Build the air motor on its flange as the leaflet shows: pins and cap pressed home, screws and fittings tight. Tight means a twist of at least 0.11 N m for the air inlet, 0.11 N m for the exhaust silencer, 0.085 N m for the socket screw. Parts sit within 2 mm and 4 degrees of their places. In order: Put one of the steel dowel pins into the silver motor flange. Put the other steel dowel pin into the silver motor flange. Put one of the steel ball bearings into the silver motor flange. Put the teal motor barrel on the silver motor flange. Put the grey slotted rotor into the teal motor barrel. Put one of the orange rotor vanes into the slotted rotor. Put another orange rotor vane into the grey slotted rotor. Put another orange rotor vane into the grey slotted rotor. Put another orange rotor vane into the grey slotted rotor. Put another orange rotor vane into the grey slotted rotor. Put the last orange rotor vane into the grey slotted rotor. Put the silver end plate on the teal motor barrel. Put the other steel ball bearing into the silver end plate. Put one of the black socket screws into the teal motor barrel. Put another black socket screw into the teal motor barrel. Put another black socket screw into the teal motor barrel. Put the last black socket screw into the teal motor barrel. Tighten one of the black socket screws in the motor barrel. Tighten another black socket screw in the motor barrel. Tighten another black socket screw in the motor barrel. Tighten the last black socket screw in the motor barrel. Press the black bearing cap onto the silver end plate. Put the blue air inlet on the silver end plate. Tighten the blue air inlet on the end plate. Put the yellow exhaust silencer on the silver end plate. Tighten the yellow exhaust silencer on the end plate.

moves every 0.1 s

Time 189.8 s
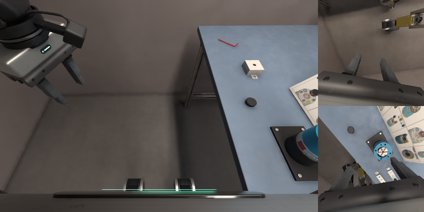C557 R592550289500600500594501466100e627528235 L447565302500600500464500407050e380515277 E500557

hold
B499500495
B501500486
B500500476
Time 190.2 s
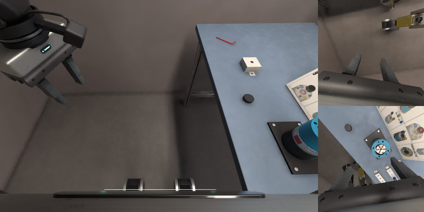C558 R597546289500600500594500465100e631523234 L452561304500600500463500407050e385511278 E500557

R501500498 B500500466
L501500500 B500500457
B499500448
B499500441
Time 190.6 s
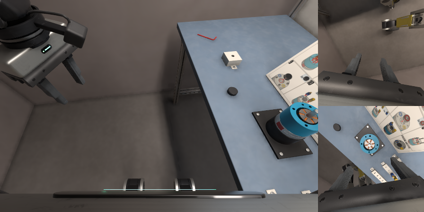C557 R597552285500600500593500464100e631529229 L452567301500600500462500408050e384516277 E500557

B500500435
L500500501 B500500430
R501500500 B500500425
R501500499 B500500422
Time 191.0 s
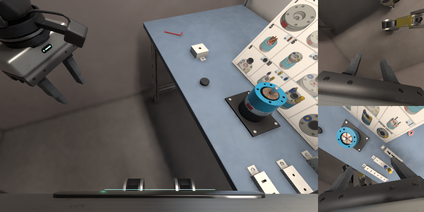C558 R598550284500600500593500463100e632528228 L454565301500600500461500408050e386515277 E500557

B500500421
B500500421
B500500423
B500500425
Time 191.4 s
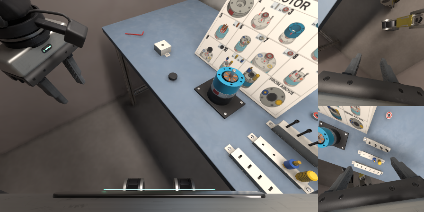C558 R601551287500600500593501464100e635528232 L456566304500600500462500407050e388516280 E500557

B500500429
B500500434
B500500440
B500500447
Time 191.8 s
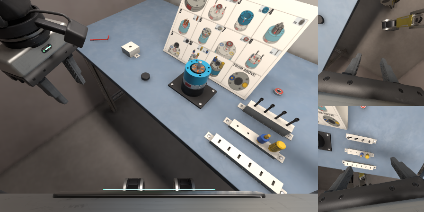C557 R597548288500600500593501463100e630526232 L452563305500600500462500408050e384513281 E500557

B500500455
B500500464
R499500501 B500500474
B500500484
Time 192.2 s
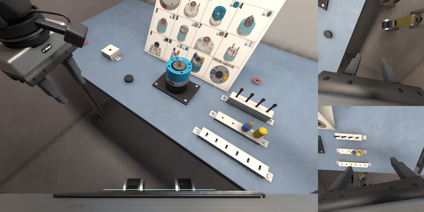C557 R597549287499600500594501465100e631526232 L452564301500600500463500407050e384514276 E500557

R499500501 L499500499
hold
hold
hold
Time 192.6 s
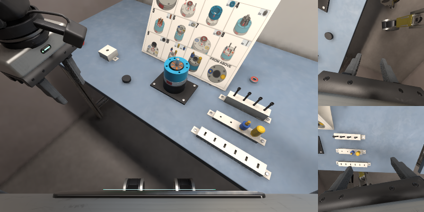C557 R596549288500600500594500466100e631526233 L451564300500600500464500407050e384514275 E500557

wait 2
B501500500
B502500500
B504500500
B505500500
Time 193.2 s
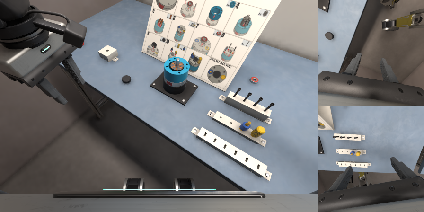C557 R596549288500600500594500466100e631526233 L451564301500600500464500407050e384514275 E500557

B506500500
B507500500
B508500500
B508500500
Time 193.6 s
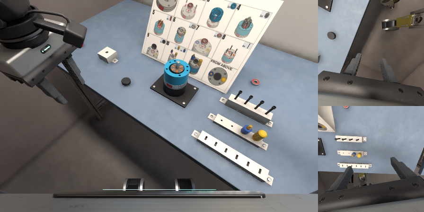C558 R595549289500600500594500466100e630527234 L450564302500600500464500407050e383514276 E500557

B509500500
B509500500
B510500500
B510500500
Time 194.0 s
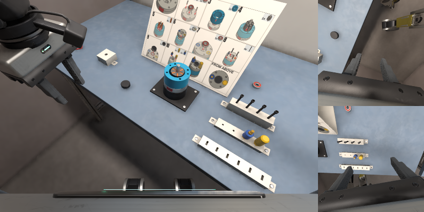C557 R596550287500600500594500466100e631527233 L451565300500600500464500407050e384514275 E500557

B511500500
B511500500
B510500500
B509500499
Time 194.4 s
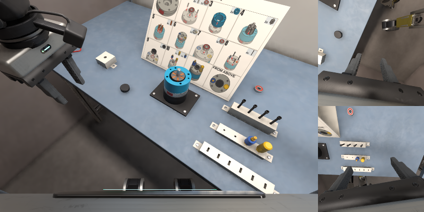C557 R593552291500600500594500466100e628530237 L448567304500600500464500407050e381517278 E500557

B509500499
B509500500
B508500500
B507500500
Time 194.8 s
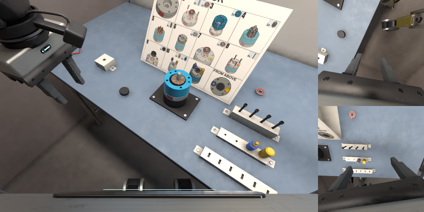C557 R593555287500600500594500466100e628532233 L448569300500600500464500407050e380519274 E500557

B507500500
B506500500
B504500500
B503500500
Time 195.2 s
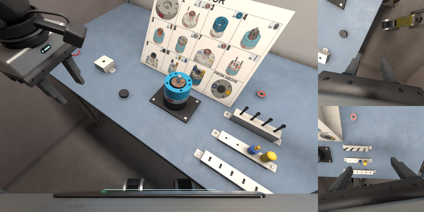C557 R596548288500600500594500465100e631526233 L451563303500600500463500407050e384513278 E500557

hold
hold
hold
hold
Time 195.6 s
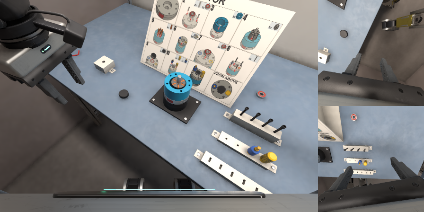C558 R593548285500600500594500466100e628525230 L448562297500600500464500407050e381512272 E500557

hold
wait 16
R500505500e500505500 L500505500e500505500
R500513500e500513500 L500513500e500513500
R500521500e500519499 L500521500e500520500
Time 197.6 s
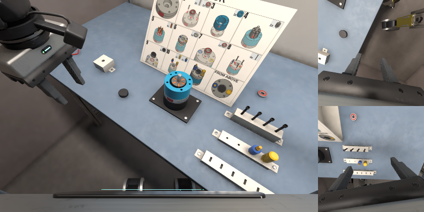C557 R595549288500600500594500465100e630526233 L450564302500600500463500407050e383513277 E500557

R500525500e500522498 L500525500e500523500
R500525500e500523499 L500525500e500523500
R500524500e500523499 L500524500e500523500
R500521500e500522501 L500520500e500522500
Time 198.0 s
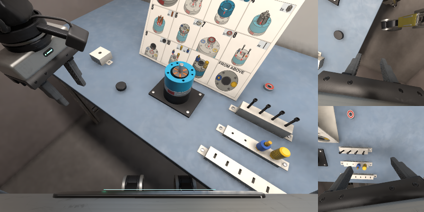C559 R593555283500600500593500463100e626531227 L448570300500600500462500408050e380519276 E500557

R500514500e500519503 L500514500e500518500
hold
hold
L500500500
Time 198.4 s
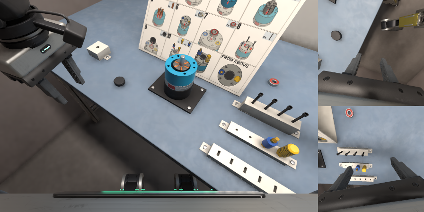C557 R595549288500600500594501466100e630526234 L450564301500600500464500407050e383514275 E500557

hold
R500501500
hold
R502502503501499499500
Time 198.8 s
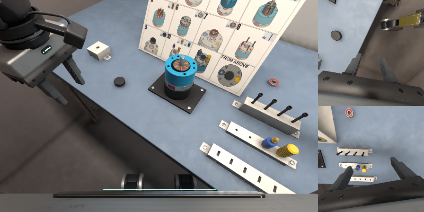C557 R595550288500600500594500466100e630527234 L450564301500600500464500407050e383514275 E500557

R504503507503498499504
R507504514506497498500
R510505521509495497500
R515505528511493497500
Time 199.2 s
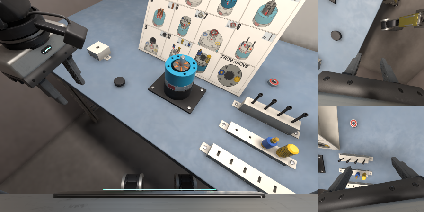C557 R599552296503599511596500472104e630527233 L450564301500600500464500407050e383514275 E500557

R519505532513492497500
R520506535515492496500
R519507536516492496500
R519508536516491497504
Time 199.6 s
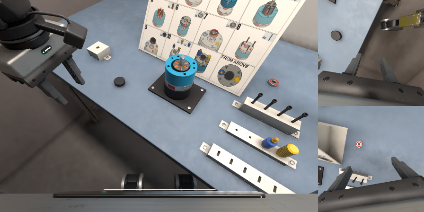C557 R608554311505594532599500485104e630528231 L450564301500600500464500407050e383514275 E500557

R519507535516491498503
R518507535516491499500
R516507535516491499500
R514507536516491499500e500504499
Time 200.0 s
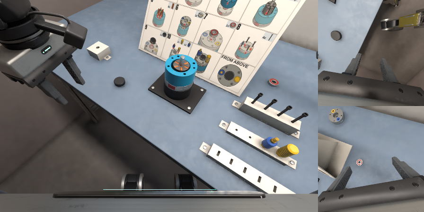C557 R615558326501584554600500499107e630528229 L450564301500600500464500407050e383514275 E500557

R511507537516491500500
R507507539515490501500
R502507540515489502503
R498510540514488502500
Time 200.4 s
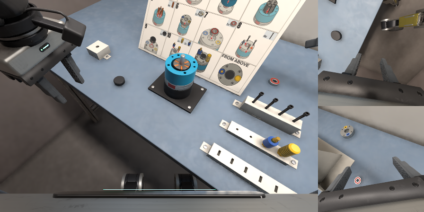C556 R618564343490571570599500514110e631531232 L451567301500600500464500407050e384517275 E500557

R493511539512489502500
R488511538510489502500
R484510537509489502500
R481509536508489503500e496495534
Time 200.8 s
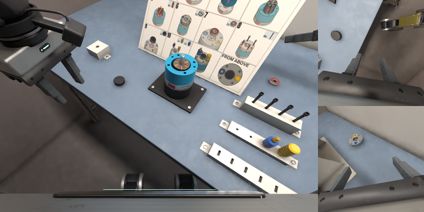C556 R613569359475560576595500531110e630530244 L451567301500600500464500407050e384517275 E500557

R480509535507489503500
R479510535506490502500
R480511533505491502500
R484509527505492503500
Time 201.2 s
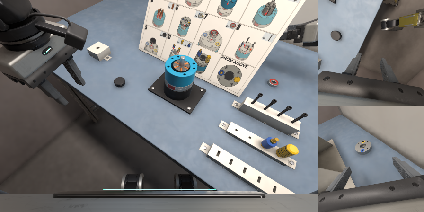C557 R603571374461552576589500545110e626529260 L450565301500600500464500407050e383514275 E500557

R489507521504493502500e491506523
R493504514503495501500
R495501509
R497501504
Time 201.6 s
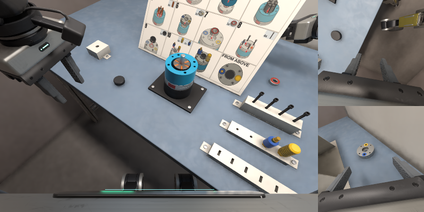C556 R601575380456549575586500550110e624533267 L451566301500600500464500407050e384517275 E500557

hold
R500500500
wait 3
R499500501
R497501503
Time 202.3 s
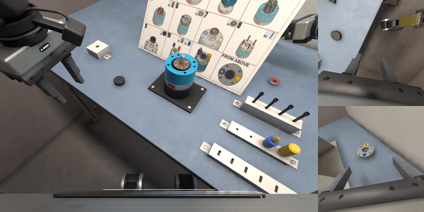C556 R601575380456549575587500550110e623533268 L451567301500600500464500407050e384517275 E500557

R494502505500499500500
R492504508
R489506513
R486507516
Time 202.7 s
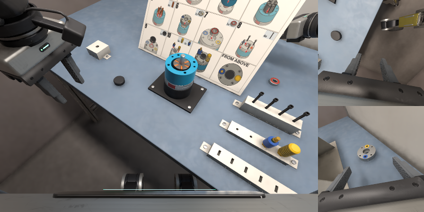C557 R595572380457549576587500550110e617530268 L447562300500600500463500407050e380513275 E500557

R484508516
R484508516501499500500
R485508517
R485509517
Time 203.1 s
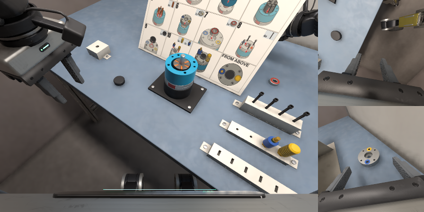C556 R591580391455549575585500552110e616537280 L451567301500600500464500407050e384517275 E500557

R486508517
R487508515
R489506513500499500500
R491504510
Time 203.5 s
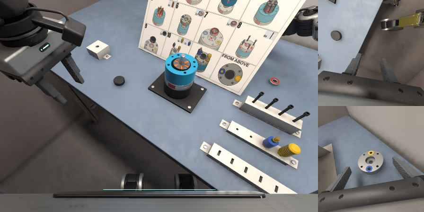C556 R585583398454548575585500552110e609540287 L451567301500600500464500407050e384517275 E500557

R493503507
R495502504
R498501502
hold
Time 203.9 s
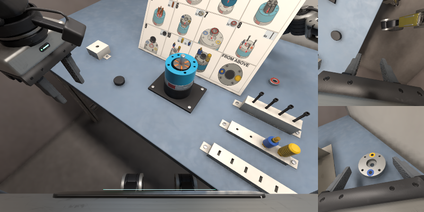C556 R583584400454548574585500553110e607541289 L451567301500600500464500407050e384517275 E500557

hold
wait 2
R500501501
R499503502
R497504503
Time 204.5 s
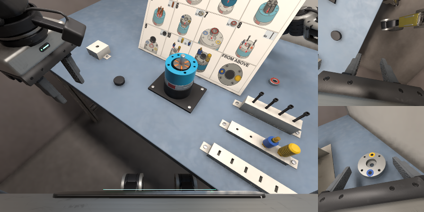C556 R582585400454549574585500553110e606541289 L451567301500600500464500407050e384517275 E500557

R497503503
R498503503
R498504503
R497504503500500501496
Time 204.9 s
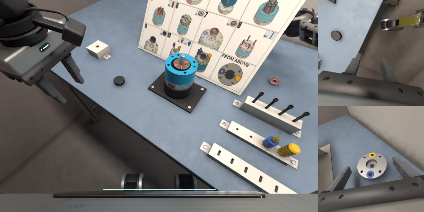C557 R579582399455548575586500552110e601538287 L447562300500600500463500407050e380513275 E500557

R497504503
R497504503
R497504504
R498504504
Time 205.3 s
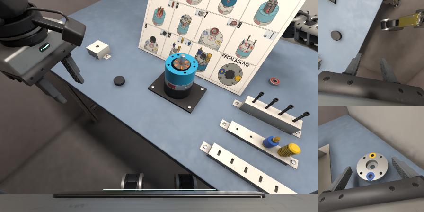C556 R580588403454548574585501553106e602544292 L451567301500600500464500407050e384517275 E500557

R498504503
R498504503
R498505503500500499503
R498505504
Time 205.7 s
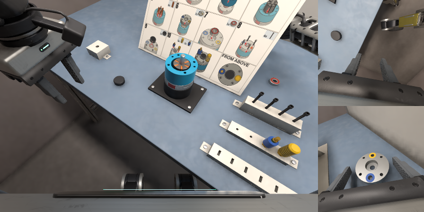C556 R579590405454548574585500553109e600545294 L451567301500600500464500407050e384517275 E500557

R498504504500500500495
R499502503
R499501501
hold
R500501500
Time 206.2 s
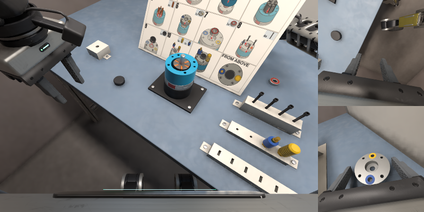C556 R578591406454548574585500553104e597546295 L451567301500600500464500407050e384517275 E500557

hold
hold
hold
hold
R501500501500500500488
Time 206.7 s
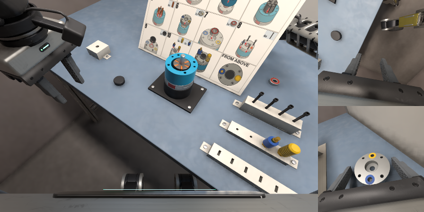C556 R578591406454548574585500553103e597546295 L451567301500600500464500407050e384517275 E500557

R502500501500500500460
R501500500500500500460
R501500500500500500490
R501500500500500500490
R500500500500500500490
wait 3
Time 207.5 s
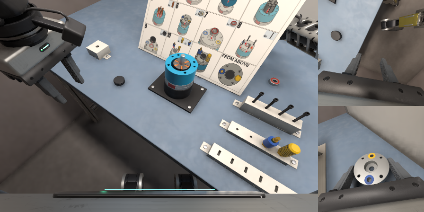C556 R579591406454548574585500553085e596547296 L451567301500600500464500407050e384517275 E500557

R501498499
R502494498
R503488496500501500500
R504482494
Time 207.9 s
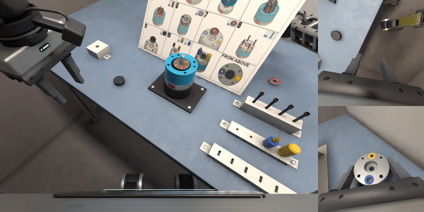C556 R580588405454549575585500552085e599545294 L451567301500600500464500407050e384517275 E500557

R508479489
R513479484501501500500
R519485480
R521491477500501501500
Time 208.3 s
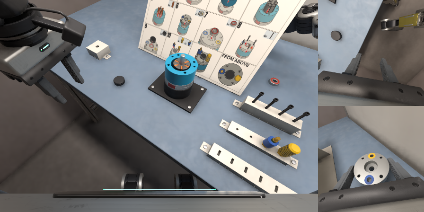C556 R586581397456548576586500551085e609539287 L451567301500600500464500407050e384517275 E500557

R523494476500501501500
R523494476500502500500
R523494476500502500500
R523494475500502500500
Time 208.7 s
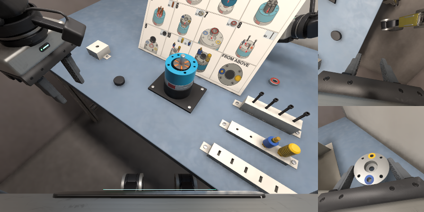C556 R597579387458548577588500548085e619536275 L451567301500600500464500407050e384517275 E500557

R523496475500503500500
R523497474500504500500
R523497474500505500500
R523498474500506500500
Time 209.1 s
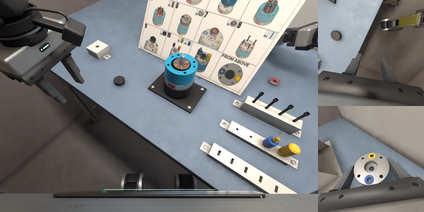C556 R607578375464549579591500542085e625534263 L451567301500600500464500407050e384517275 E500557

R522498475500507500500e510492472
R521498475500507500500
R521498474500508501500
R522499474500508500500
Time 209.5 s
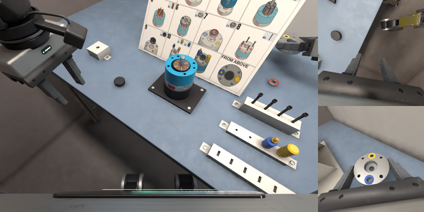C557 R616575364473548583595500531085e629529250 L450564301500600500464500407050e383514275 E500557

R523499474501508500500
R522500474501508500500
R520500473500508500500
R518499473500508500500
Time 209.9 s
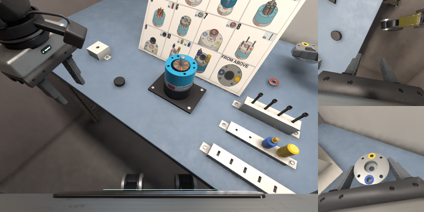C557 R624575353484548586598500519085e629527238 L449564301500600500464500407050e382514275 E500557

R515501471500509500500
R512503469500509500500e498497470
R507504471500507500500
R502504475500506501500
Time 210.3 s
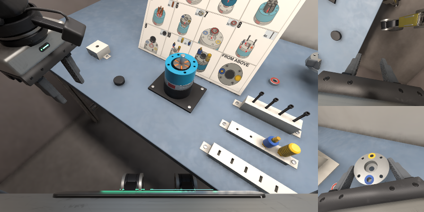C557 R627575335496548588600500505085e625524221 L447562300500600500463500407050e380513275 E500557

R499504478500505500500
R498507479500504500500e496503481 Le500500501
R497510481500505500500
R497513487
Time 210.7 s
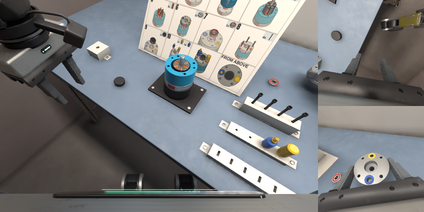C557 R628580331500548588600500500085e627527216 L449564301500600500464500407050e382514276 E500557

R498517493
R500515498500500500500
R501510500
R500504500
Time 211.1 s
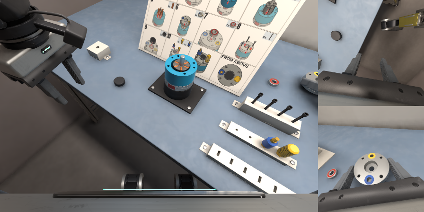C557 R628586330500548588600500500085e626531216 L449564301500600500464500407050e382514276 E500557

R500501500
hold
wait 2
R499500499
R499501499
